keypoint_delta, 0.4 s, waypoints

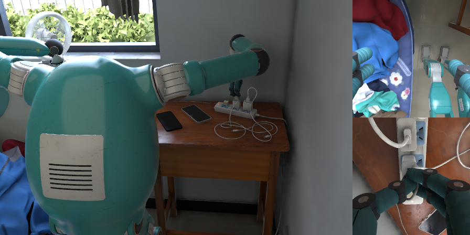R 233 740 1483, 0 100 0, -45 0 -89, 0, tips 0 -2 141, 12 2 143, -12 8 145. L -505 693 1392, 0 100 0, 99 0 -12, 95, tips 0 57 146, 12 -56 146, -12 -56 146. Base. Camera 1585, -3 50 87, 100 5 0

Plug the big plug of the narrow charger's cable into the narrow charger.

R501498500502501504498501496t500513492i500491495m500485493 L500500500505499500496499501t500500501i500500500m500500500
